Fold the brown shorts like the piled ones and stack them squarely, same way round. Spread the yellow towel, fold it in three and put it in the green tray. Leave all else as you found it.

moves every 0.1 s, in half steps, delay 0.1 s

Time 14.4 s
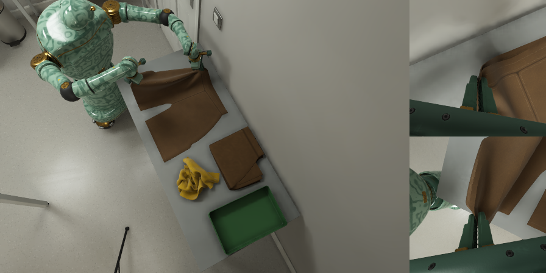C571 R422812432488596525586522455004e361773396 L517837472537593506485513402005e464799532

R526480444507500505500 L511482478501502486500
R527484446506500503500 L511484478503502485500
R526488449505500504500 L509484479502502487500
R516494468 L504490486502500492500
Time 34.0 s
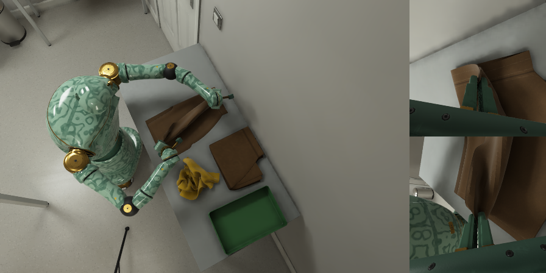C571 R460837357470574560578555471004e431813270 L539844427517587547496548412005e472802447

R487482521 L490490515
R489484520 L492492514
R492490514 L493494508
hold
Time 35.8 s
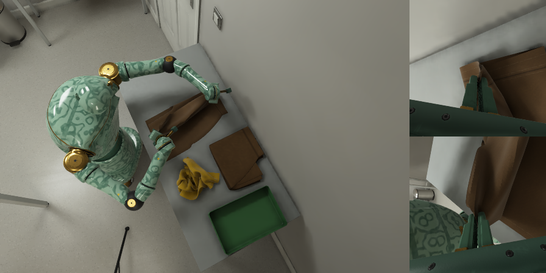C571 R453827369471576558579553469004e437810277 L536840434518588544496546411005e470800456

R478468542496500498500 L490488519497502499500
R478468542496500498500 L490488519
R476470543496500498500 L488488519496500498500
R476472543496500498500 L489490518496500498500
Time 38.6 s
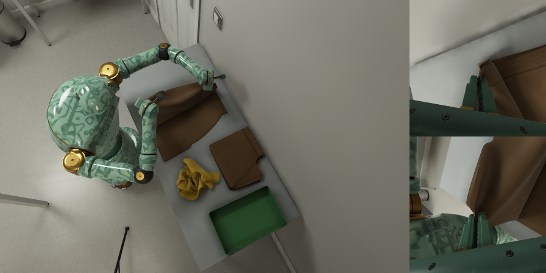C571 R438808398475583550582546465004e447792305 L529833448522590538494540408005e462798474

R491478517 L491486512
R493482511 L493488508
R494490506 L497492506
R497498499 L500496500
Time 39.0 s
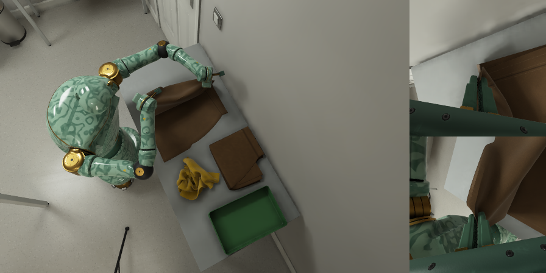C571 R437805401475583550582546465004e447789308 L528831450522590538494540408005e461796476

R506510485501500502500 L503500494
R514520472504500502500 L506504485502500499500
R517526465 L510508481503500501500
R515528466503500501500 L510508481
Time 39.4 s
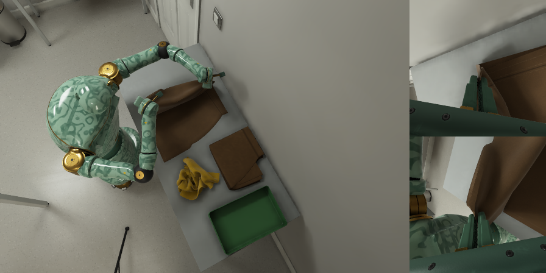C571 R439808397475582552581547465004e447792304 L529832448522590538495540409005e462797474

R515528466 L508508482
R514528464501498502500 L508508482502500499500
R516530463504498502500 L508510482503498501500
R517532465504500502500 L509512479503498501500
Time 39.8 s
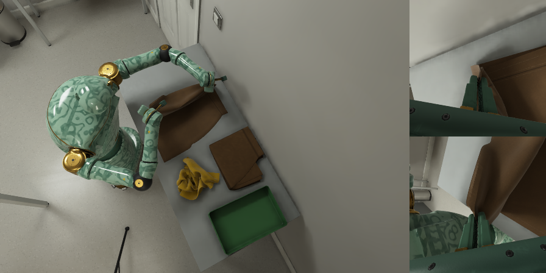C571 R444815388473580554581549467004e445800294 L531834443520589540495542409005e465798468

R517534465 L510514481503500501500
R514534464501500502500 L510514481503500501500
R514534464503500501500 L511514478503500501500
R517536465503500501500 L511516478504498500500
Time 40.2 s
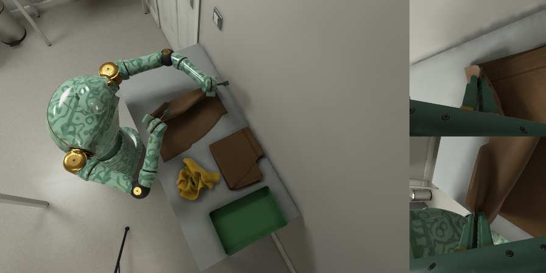C571 R447823381473579555580550468004e442805286 L534838439519589542495543410005e468799462

R517536465504500502500 L510516481
R515536466 L510518481503500501500
R515536466501500502500 L510518481503500501500
R515536466503500501500 L510516481503500501500
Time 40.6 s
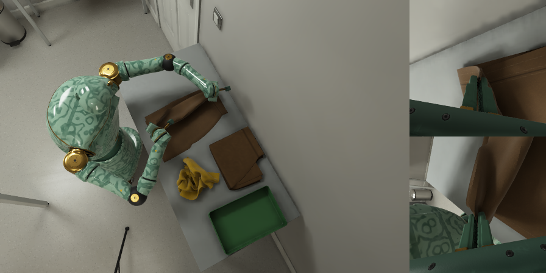C571 R451831373472577557579552469004e438811279 L536842434518588544496545411005e470801456

R515536466504500502500 L508516482503500501500
R515536466504500502500 L506516483504498500500
R514534467504500502500 L506516483504498500500
R515532469 L508516482
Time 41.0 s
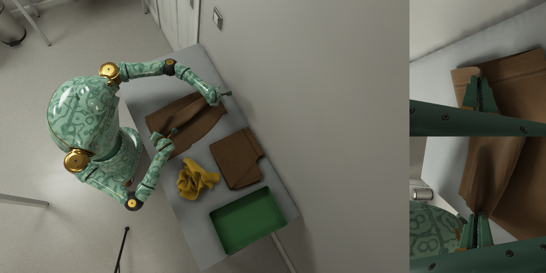C571 R455839366471575559579554470004e433816274 L538846430516587547496548412005e471803449

R516532468503500501500 L507514484503500501500
R515534469504500502500 L507514484503500501500
R514532467504500502500 L507514484503498501500
R513530470504500502500 L507514484503498501500
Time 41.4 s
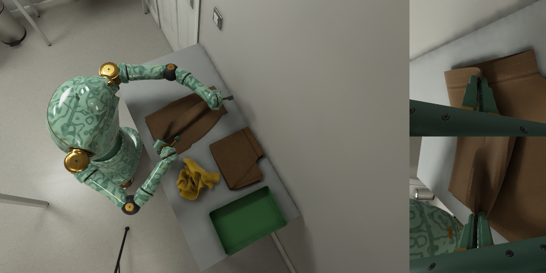C571 R459846359470573561578556472004e430819270 L540850427515586548496549413005e472805443

R508518482 L504508491503500501500
hold
hold
hold
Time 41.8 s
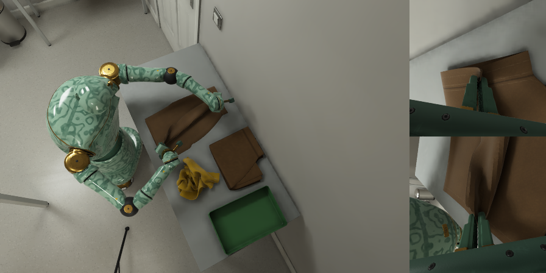C571 R460849356469572562577557472004e429820269 L541851426515586549496550413005e472805440

hold
R500502496503500501500 L501502497503498501500
R501506490 L502504495504498502500
R502510487504500502500 L502506492505498504500
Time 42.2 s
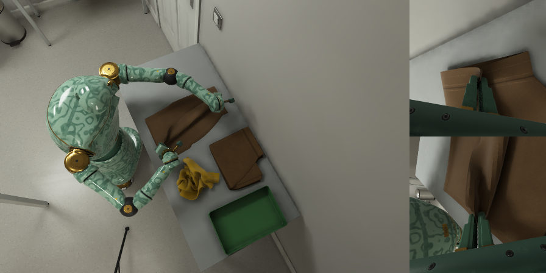C571 R460850355469571563577558473004e428820269 L541852425513585550497551414005e472806437

R503510489504498502500 L503506494505498504500
R503510489505498502500 L503506494505498504500
R502508487504500502500 L502506495505500504500
R500508488504500502500 L503506494504500502500
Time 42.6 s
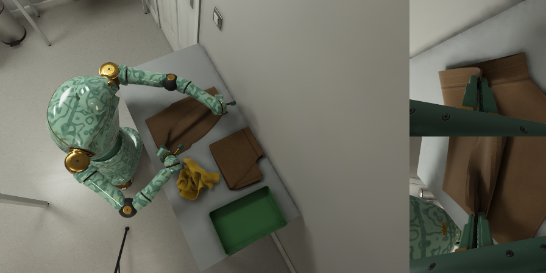C571 R461852353468569565577560475004e427822268 L542853424509584553496553415005e472806430

R501508490504500502500 L502506495504498502500
R501506493 L500502496
hold
hold
